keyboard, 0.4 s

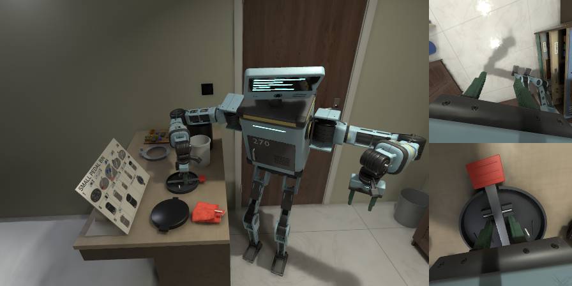R -199 860 1108, -1 100 0, 10 0 -100, 35. L 544 732 745, -1 100 0, -86 -1 51, 60. Base. Camera 1773, -2 50 87, 100 5 0

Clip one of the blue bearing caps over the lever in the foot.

R> a9 r53 w11
